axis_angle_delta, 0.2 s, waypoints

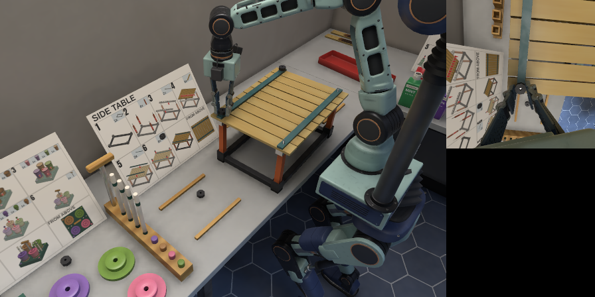R 440 226 228, -1 -1 -100, -93 -38 1, 25. Base. Camera -172 908 880, 49 -55 -67, -75 -67 0

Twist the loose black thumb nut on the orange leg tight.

position: 0.1 -0.1 -0.2; rotation: -0.03 -0.03 -1.00 13.5; gripper: 0.0
base: 0.0 0.0 0.0
